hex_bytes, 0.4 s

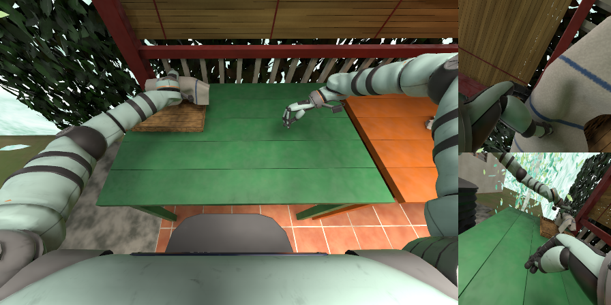R 229 464 395, -22 91 -36, -95 -12 27, 0, tips 12 52 98, 17 33 102, 4 34 100. L -244 440 620, -29 81 51, -1 53 -85, 54, tips 14 -8 105, 18 -76 106, 3 -74 105. Base. Head 0 55. Camera 607, 0 86 51, 100 0 0

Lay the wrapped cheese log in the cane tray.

800800800800800800FFF80080080080080080080080080080080080080080080083680080080080080080080080080080E836800800800
